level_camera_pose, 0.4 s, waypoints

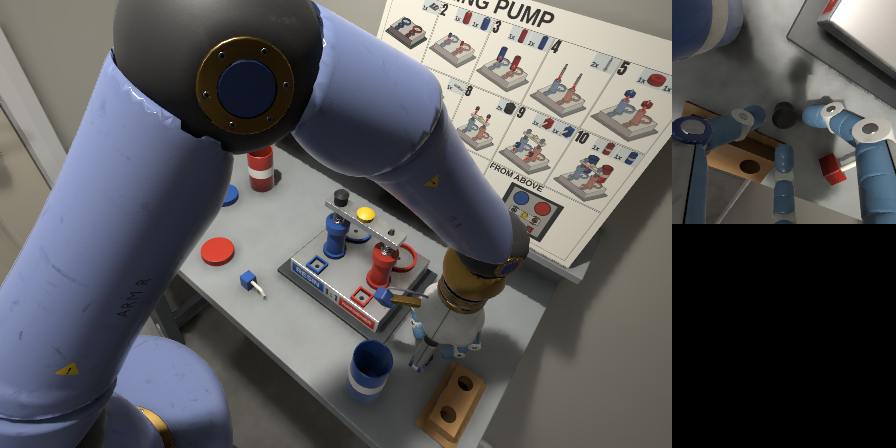R 188 549 268, 0 100 0, 63 0 78, 37, tips 0 -26 146, 23 13 147, -23 13 146. Base. Camera 589, 6 73 68, 100 -8 0
R547637317500600500563500578037t500500500i500500500m500500500 B500500500

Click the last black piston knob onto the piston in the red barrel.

R547643317500600500563500578037t500499500
